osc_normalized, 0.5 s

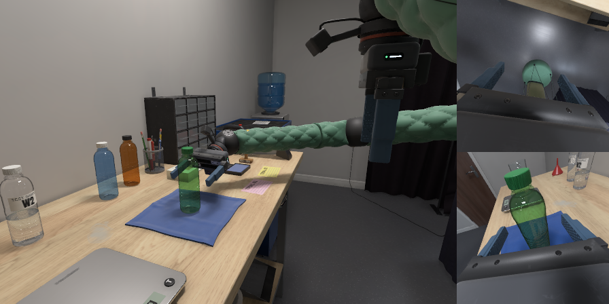R 1006 58 99, 11 95 -28, 99 -11 0, 110. L 605 215 261, 0 0 -100, 0 -100 0, 110. Camera 658 604 336, 38 -89 -25, -92 -39 -1

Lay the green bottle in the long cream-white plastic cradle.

[0.004, 0.049, -0.013, 0.000, 0.000, 0.001, -0.27, -0.003, 0.004, 0.001, 0.000, 0.000, 0.001, -1.00]
